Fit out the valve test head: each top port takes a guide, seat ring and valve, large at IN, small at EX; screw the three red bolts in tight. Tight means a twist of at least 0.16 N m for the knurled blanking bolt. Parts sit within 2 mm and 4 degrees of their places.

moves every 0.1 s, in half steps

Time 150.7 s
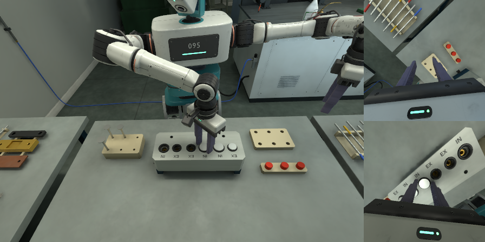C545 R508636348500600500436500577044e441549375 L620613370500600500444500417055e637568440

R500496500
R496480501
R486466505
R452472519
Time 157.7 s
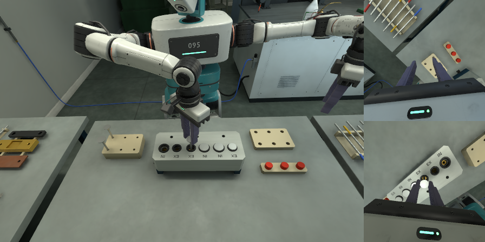C545 R495626348500600500436500577028e428545378 L620613370500600500444500417055e637567440

R500556500
R500544500
R500530500
R500514500
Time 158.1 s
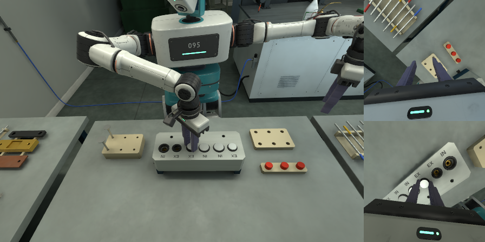C545 R495636348500600500436500577028e428550376 L620613370500600500444500417055e637567440

hold
hold
R500500500500500500521
hold
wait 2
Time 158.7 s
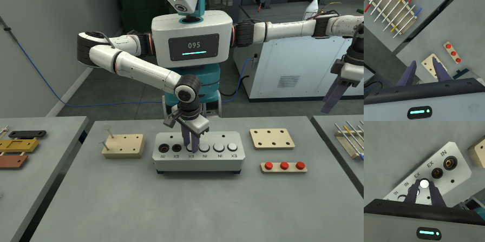C545 R495636348500600500436500577045e428550376 L620613370500600500444500417055e637567440

hold
hold
R499496501
R496480501
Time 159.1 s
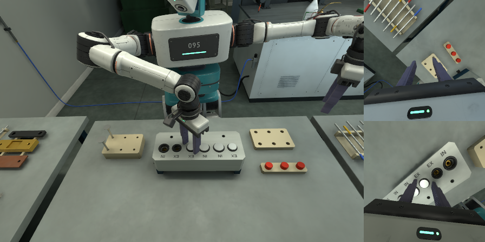C545 R495636348500600500436500577049e428550376 L620613370500600500444500417055e637567440

R486466502
R454472509e455480519
R418486514e425484530
R400494517
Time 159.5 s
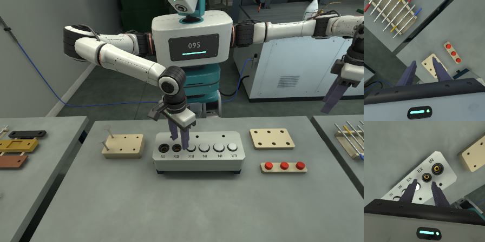C545 R483631350500600500436500577049e418546380 L620613371500600500444500417055e637567440

R397498520
R398498518
R398498518
R398498518e420510555
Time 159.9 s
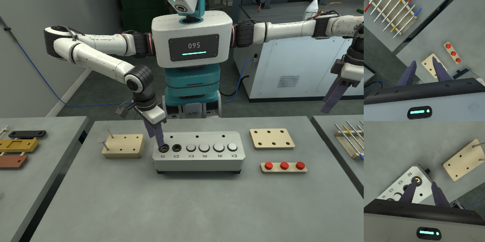C545 R460630354501600500436501577049e398549390 L620613370500600500444500417055e637567440

R398498518e427510560
R400498517
R398498518
R397498517
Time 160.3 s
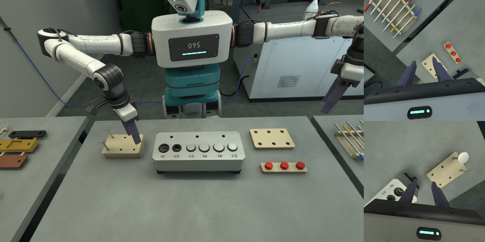C545 R438630358501600500436501577049e382553404 L620613370500600500444500417055e637567440

R397498517
R398498518
R400498517
R400498517
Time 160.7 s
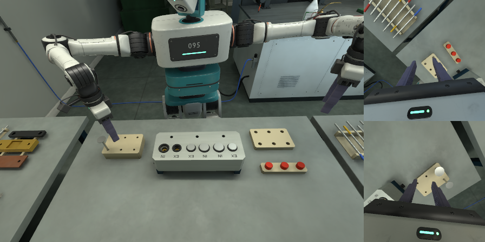C545 R416629362501600500436501577049e370563420 L620613370500600500444500417055e637567440

R403500514
R429510510
R457520506
R480514502
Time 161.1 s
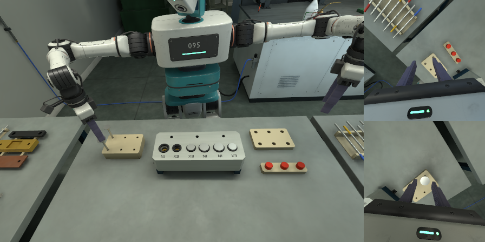C545 R402632364501600500436500577049e366570430 L620613370500600500444500417055e637567440

R494504500
hold
hold
R500512500
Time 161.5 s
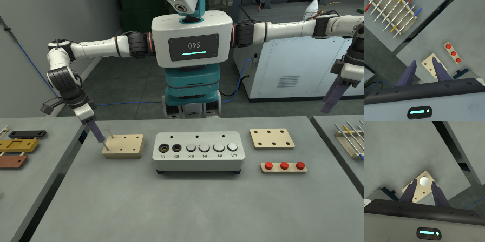C545 R402632364500600500436500577049e366571430 L620613370500600500444500417055e637567440

R500524500
R500528500
R500526500
R500514500
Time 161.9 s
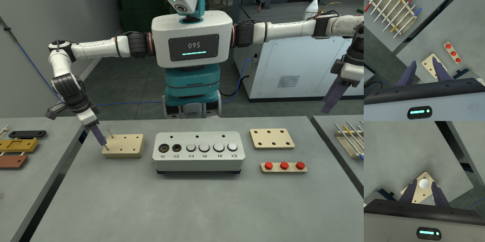C545 R402638364500600500436500577049e366571430 L620613370500600500444500417055e637567440

hold
R500500500
hold
R500500500500500500460
R500500500500500500460
R500500500500500500460
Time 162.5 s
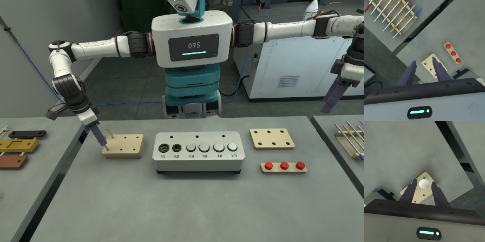C545 R402638364500600500436500577041e366572430 L620613370500600500444500417055e637567440

hold
R500500500500500500465
hold
R500496500
R500478500
R501454499
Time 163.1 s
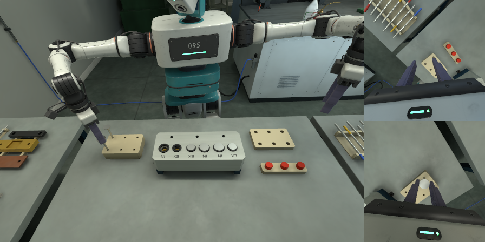C545 R402636364500600500436500577034e366572430 L620613370500600500444500417055e637567440

R500426500
R504406499
R527406494
R552418489e519448459
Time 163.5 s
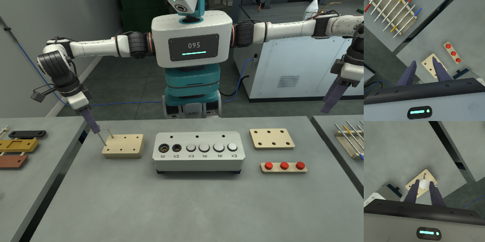C545 R404618364500600500436500577034e367567427 L620613371500600500444500417055e637567440

R578446482e526444450
R595470477e533446444
R602484476e539448441
R605488476
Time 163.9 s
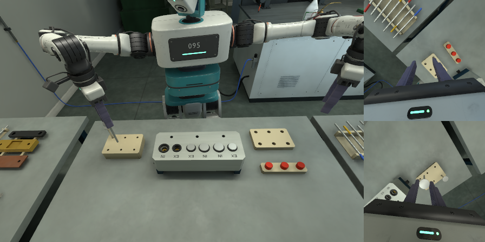C545 R424609359499600500436499577034e375554414 L620613370500600500444500417055e637567440

R605488476
R605488476
R605488476e564462443
R603490478e570462446
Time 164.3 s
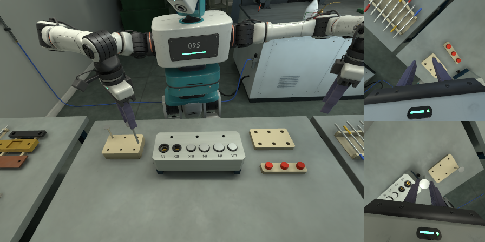C545 R447607354499600501436499577034e388545400 L620613370500600500444500417055e637567440

R603490478e572470449
R598494477e574478453
R573506483
R544518490
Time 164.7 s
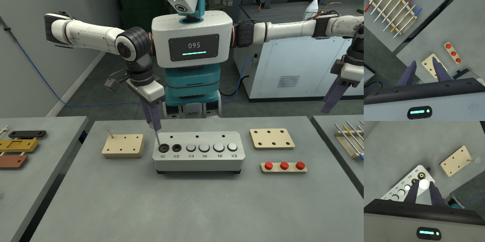C545 R467606350499600501436499577034e404540390 L620613370500600500444500417055e637567440

R519514494
hold
hold
hold
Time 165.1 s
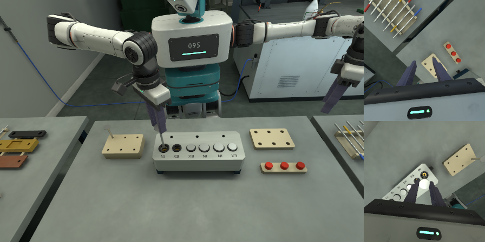C545 R469608349500600500436500577034e406541389 L620613370500600500444500417055e637567440

R500516500
R500534500
R499536501
R499528499
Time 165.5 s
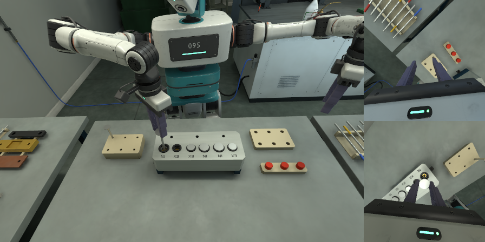C545 R469614349500600500436500577034e405543388 L620613370500600500444500417055e637567440

R500532500
R500542500
R500552500e498514494
R500556500
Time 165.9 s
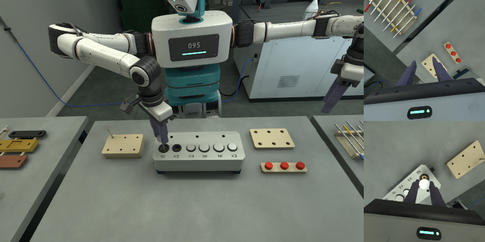C545 R469624349500600500436500577034e405546386 L620613370500600500444500417055e637567440

R500558500
R500556500
R500544500
R501528501
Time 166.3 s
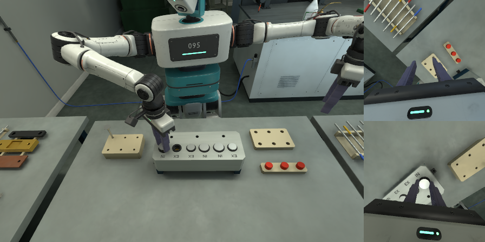C545 R469634349500600500436500577034e405551384 L620613370500600500444500417055e637567440

R501514501
hold
R500500500
hold
R500500500500500500510
R500500500500500500509
hold
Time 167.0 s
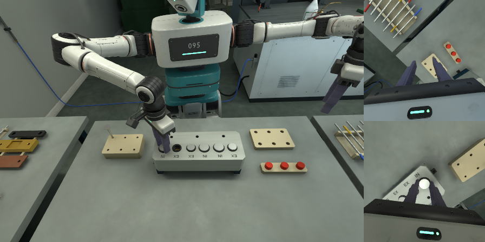C545 R469636349500600500436500577034e405552384 L620613370500600500444500417055e637567440

hold
hold
hold
R499496501
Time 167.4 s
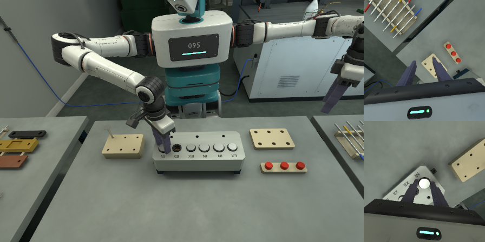C545 R469636349500600500436500577043e405552384 L620613370500600500444500417055e637567440

R494480502
R485466508
R455472521
R423486537e429498553
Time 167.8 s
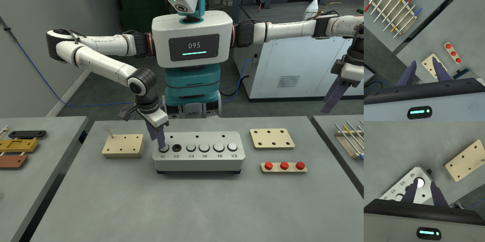C545 R462631353500600500436500577043e400550388 L620613370500600500444500417055e637567440

R408494544e417506566
R405496547e419516572
R405498547e422526578
R405498547e429532582
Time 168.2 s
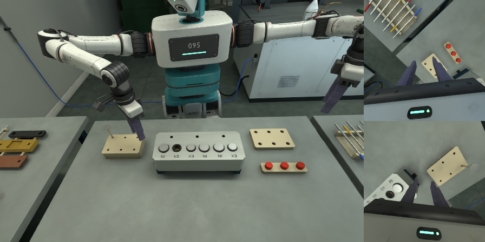C545 R442630363501600499436501577043e382554403 L620613370500600500444500417055e637567440

R404498545
R404498548501500501500
R404498548
R402498547
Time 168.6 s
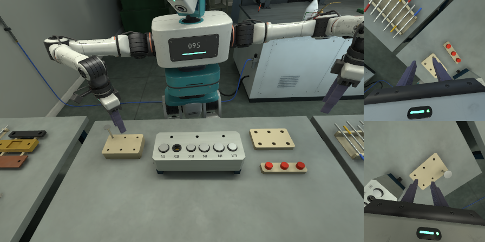C545 R421629373501600499436501577043e368566424 L620613370500600500444500417055e637568440

R404498545
R410500543
R433510533
R458520519
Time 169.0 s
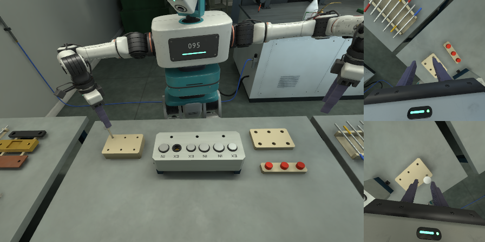C545 R404631381501600499436501577043e364580442 L620613371500600500444500417055e637568440

R478516509
hold
hold
hold
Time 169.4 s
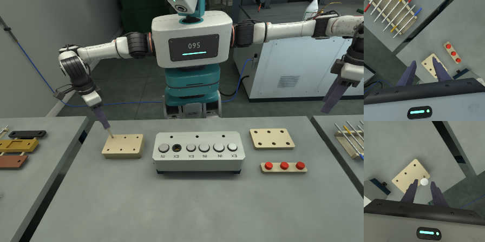C545 R403632381500600500436500577043e364582444 L620613370500600500444500417055e637568440

R500512500
R500524500
R500528500
R501524499
